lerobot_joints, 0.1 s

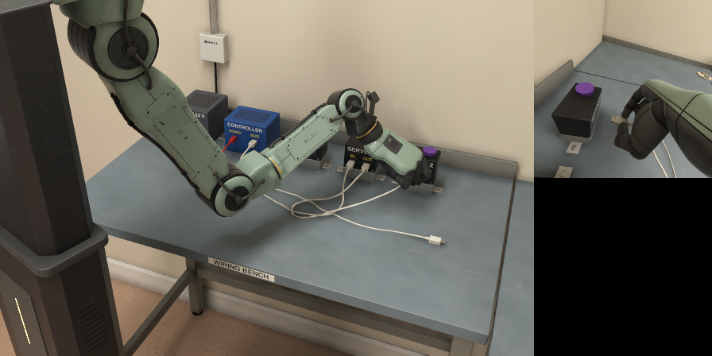R joints 13 22 91 -31 -83 75, 695 -234 65, 35 1 -94, 8 -100 2, 2, tips 21 42 129, 24 72 131, 8 54 76, -14 52 68. Torso joints 668. Base. Camera -447 -807 861, 63 56 -54, 67 -74 0
{"j1.pos": 12.7, "j2.pos": 22.5, "j3.pos": 90.6, "j4.pos": -30.9, "j5.pos": -82.6, "j6.pos": 75.2, "grip.pos": 2, "thumb_x.pos": 21.0, "thumb_y.pos": 41.7, "thumb_z.pos": 129.1, "index_x.pos": 24.3, "index_y.pos": 71.9, "index_z.pos": 131.2, "middle_x.pos": 7.9, "middle_y.pos": 54.4, "middle_z.pos": 76.0, "ring_x.pos": -14.2, "ring_y.pos": 52.0, "ring_z.pos": 67.5, "t1.pos": 667.8, "forward.pos": 0.0, "left.pos": 0.0, "turn_left.pos": 0.0}

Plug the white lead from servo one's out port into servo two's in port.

{"j1.pos": 14.2, "j2.pos": 21.5, "j3.pos": 90.8, "j4.pos": -25.2, "j5.pos": -77.2, "j6.pos": 67.5, "grip.pos": 0, "thumb_x.pos": 28.0, "thumb_y.pos": 70.7, "thumb_z.pos": 110.1, "index_x.pos": 30.1, "index_y.pos": 45.7, "index_z.pos": 112.9, "middle_x.pos": 7.9, "middle_y.pos": 54.0, "middle_z.pos": 76.3, "ring_x.pos": -14.3, "ring_y.pos": 52.1, "ring_z.pos": 67.6, "t1.pos": 667.8, "forward.pos": 0.0, "left.pos": 0.0, "turn_left.pos": 0.0}
